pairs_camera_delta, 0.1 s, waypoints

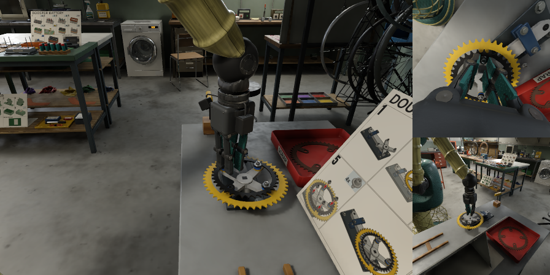R 55 55 617, 0 87 48, 82 -28 50, 17. Base. Camera 1312, 0 -87 -48

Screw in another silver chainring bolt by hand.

position x=+5 y=-4 z=+9 rotation rx=+0.2 ry=-36.3 rz=-20.0 | base forward=+0 left=+0 turn_left=+0.0
